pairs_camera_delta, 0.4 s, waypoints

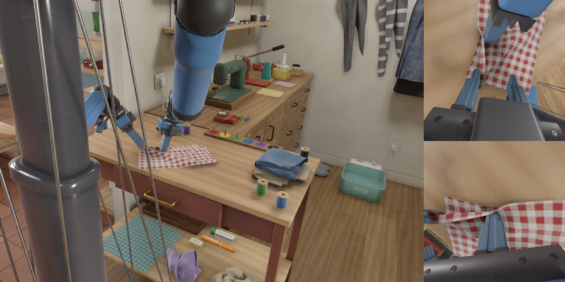R -197 32 1300, -32 90 30, 83 12 54, 0. L -280 2 1244, 54 76 36, 32 21 -92, 46. Base. Camera 1419, 7 -91 -42

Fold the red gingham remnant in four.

R: position x=+0 y=+3 z=+0 rotation rx=-0.1 ry=+0.1 rz=-0.1 | L: position x=-6 y=-10 z=-4 rotation rx=+0.0 ry=-0.1 rz=+0.1 | base forward=+0 left=+0 turn_left=+0.0
